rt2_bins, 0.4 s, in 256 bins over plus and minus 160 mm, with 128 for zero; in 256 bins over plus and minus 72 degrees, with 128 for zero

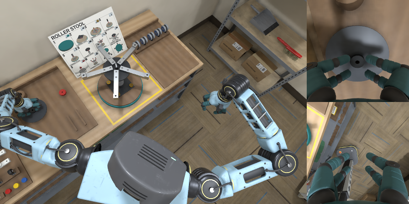R 404 -269 1127, 0 -1 -100, -12 -99 1, 36, tips 19 -26 131, 19 26 131, -19 26 131, -19 -26 131. L 274 700 808, 0 -1 -100, 76 -64 1, 28, tips 19 22 109, 19 -22 109, -19 -22 109, -19 22 109. Base. Camera 83 10 1861, 36 -1 -93, 19 -98 9

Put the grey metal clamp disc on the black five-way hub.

0 128 128 128 128 128 128 172 128 128 128 128 128 128 128 128 128 128 128 128 128 128 122 128 128 128 190 128 128 128 128 128 128 128 128 128 128 128 128 128 128 128
